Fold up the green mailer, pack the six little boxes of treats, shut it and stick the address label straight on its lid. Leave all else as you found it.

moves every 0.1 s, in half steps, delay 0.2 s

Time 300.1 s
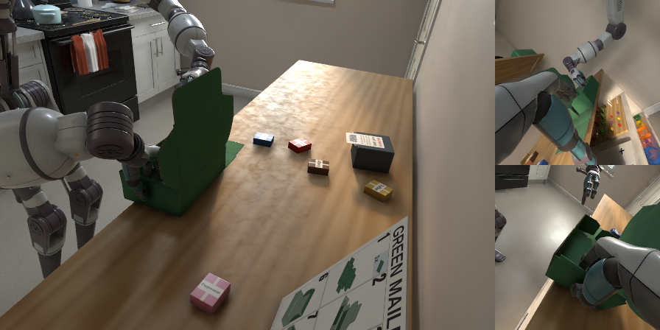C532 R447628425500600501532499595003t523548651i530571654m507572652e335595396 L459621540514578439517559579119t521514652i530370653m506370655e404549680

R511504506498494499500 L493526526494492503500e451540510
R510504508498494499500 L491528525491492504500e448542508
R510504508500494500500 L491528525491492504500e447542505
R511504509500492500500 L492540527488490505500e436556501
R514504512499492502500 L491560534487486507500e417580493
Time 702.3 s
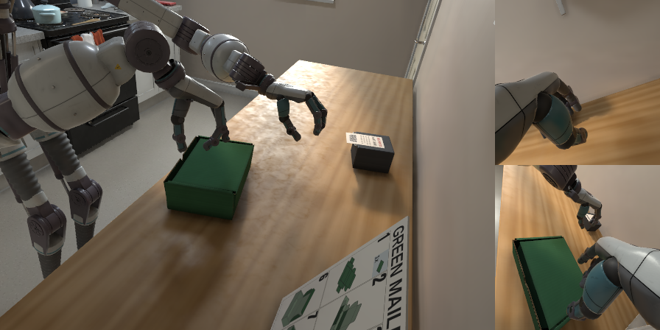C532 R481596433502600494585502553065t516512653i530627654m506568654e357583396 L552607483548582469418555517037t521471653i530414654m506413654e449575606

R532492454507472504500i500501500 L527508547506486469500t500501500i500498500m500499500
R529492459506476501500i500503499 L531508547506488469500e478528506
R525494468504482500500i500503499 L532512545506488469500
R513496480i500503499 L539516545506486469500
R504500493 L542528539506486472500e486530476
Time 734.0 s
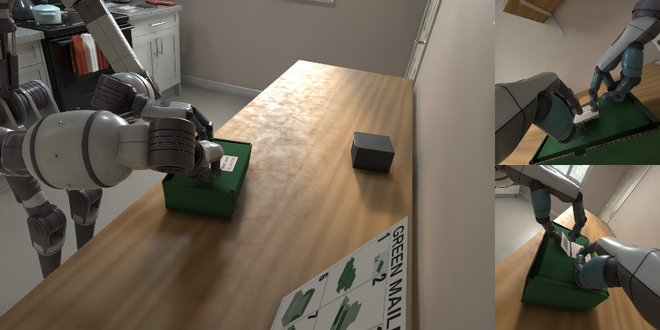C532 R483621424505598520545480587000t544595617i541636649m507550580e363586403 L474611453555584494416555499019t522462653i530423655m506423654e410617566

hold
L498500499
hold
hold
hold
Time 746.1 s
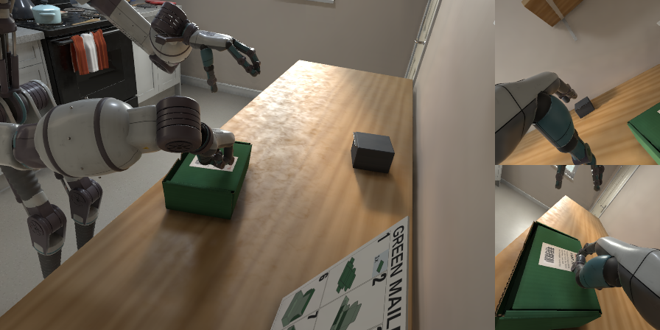C532 R490617429511598516553481583000t544595617i540635650m507550580e364587404 L495581507548586486417550522119t521513652i530372654m506370655e423598622

R498518492
R500518500
R499516502e499500497
R500510500
hold
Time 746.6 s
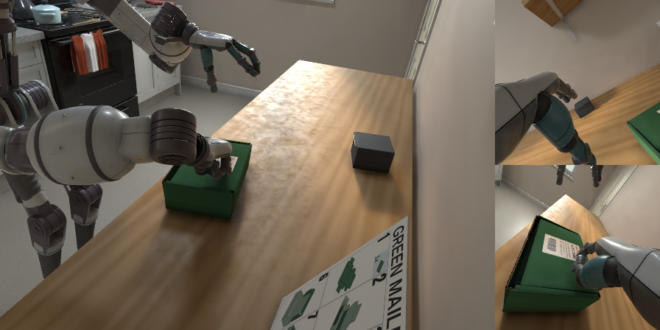C532 R489620425511598516553481583000t544595617i540637649m507550580e363587404 L495581507548586486417550522119t521513652i530372654m506370655e423598622

hold
Ri500498501
hold
Ri500497501
hold
Ri500497501
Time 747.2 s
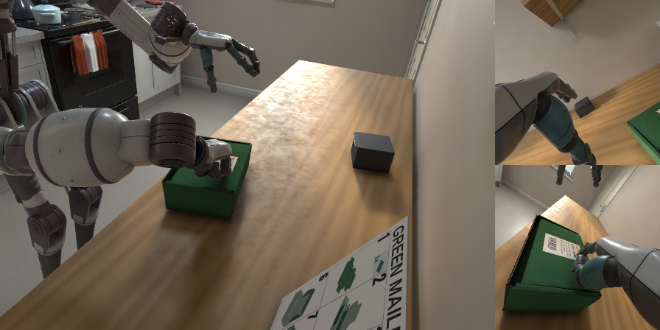C532 R489621425511598517553480583000t544595617i540637649m507550580e363587404 L495581507548586486417550522119t521513652i530372654m506370655e423599622

Ri500497502
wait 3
Ri500498501
hold
hold
R500496500i500499500
R500476500
R497454496496502503500i500498500
R492436489496506503500i500499500
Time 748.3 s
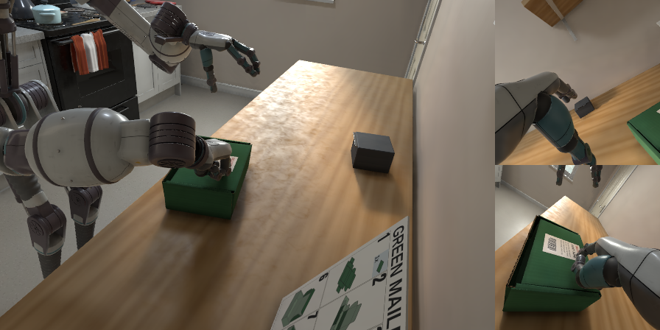C532 R488620424511598517553480583000t544595617i540636650m507550580e363587403 L495581507548586486416550522119t521513652i530372654m506370655e423599622

R483432481496510503500i500501500
R476430473495514504500
R474430468495520504500
R478430465495522504500
R480432462494522506500
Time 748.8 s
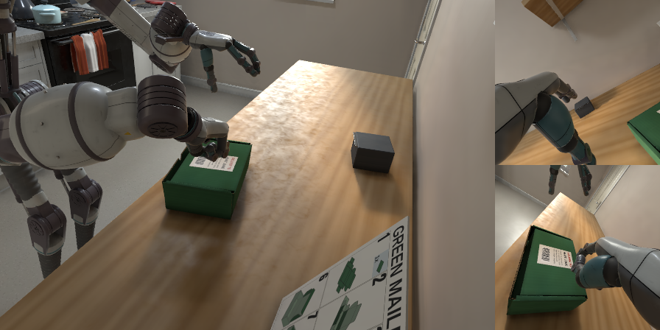C532 R484600419510599511562485577000t544595617i540637650m507550580e359581396 L495581507548586486417550522119t521513652i530372654m506370655e423598622

R483432456494522506500
R486438458497520505500
R490446460497516505500
R494456465496512503500
R497464469496508503500
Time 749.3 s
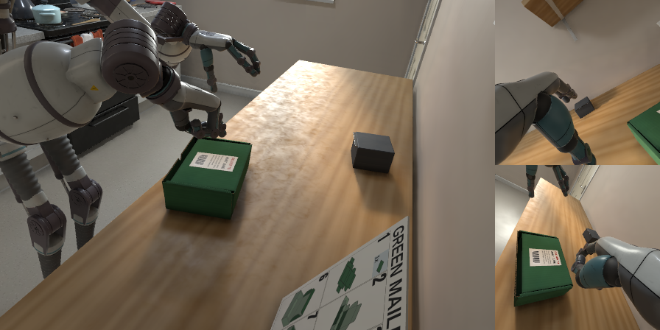C532 R480585409507600506575491565000t544595617i540637650m507550580e356574389 L495581507548586486417550522119t521513652i530372654m506370655e423598622

R497476480499506502500
R499490493
hold
hold
hold
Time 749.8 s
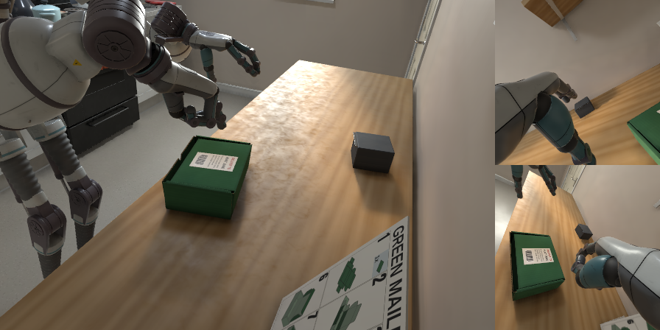C532 R479578403506600504579493560000t544595617i540637650m507550580e355571387 L495581507548586486417550522119t521513652i530372654m506370655e423599622

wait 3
Rt500498503i499499500m500500501
Rt498482517i497498501m500498515
Rt492448536i493495503m500513549
Rt487421534i492497503m499552568
Rt483415516i493492504m499577553
Rt485450502i497496502m499563522
Rt490473495i499499500
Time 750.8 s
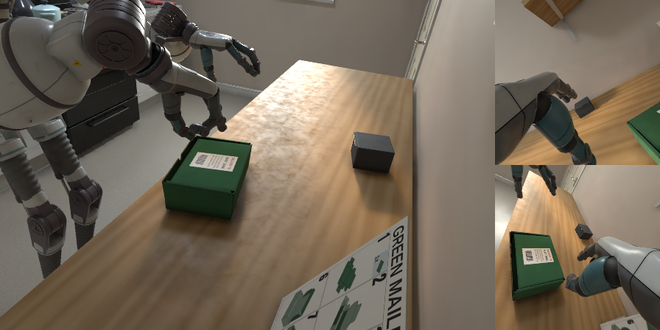C532 R479578403506600504579493561055t534531657i532633652m507580645e355571387 L495581507548586486417550522119t521513652i530372654m506370655e423599622

Rt495487496m499511499
hold
hold
Rm500501500
hold
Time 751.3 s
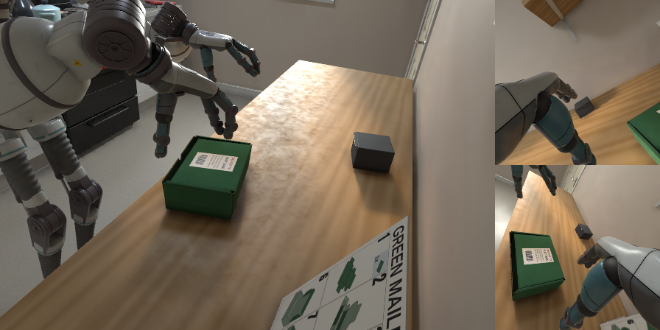C532 R479578403506600504579493561119t521487652i530625655m505630655e356571387 L495581507548586486417550522119t521513652i530372654m506370655e423599622

hold
hold
hold
hold
hold
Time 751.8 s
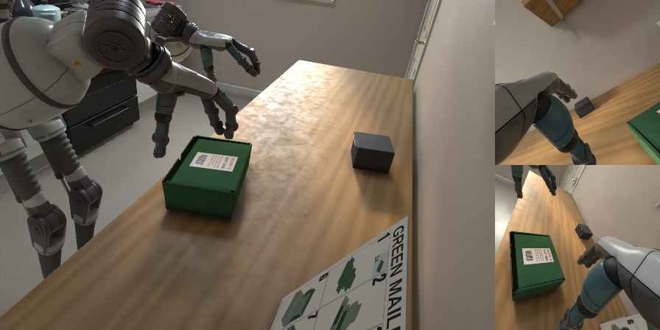C532 R479578403506600504579493561119t521487652i530625655m505630655e355571387 L495581507548586486417550522119t521513652i530372654m506370655e423599622

hold
hold
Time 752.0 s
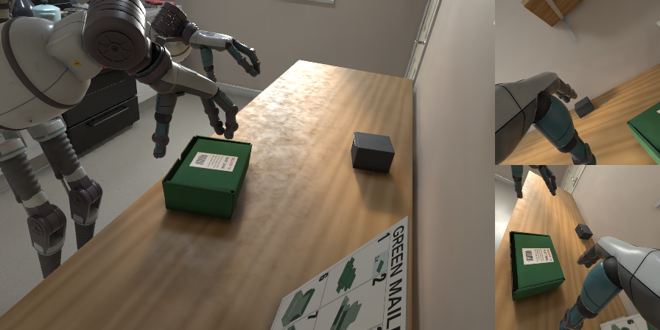C532 R479578403506600504579493561119t521487652i530625655m505630655e355571387 L495581507548586486417550522119t521513652i530372654m506370655e423599622

hold
hold
hold
hold
hold
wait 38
done
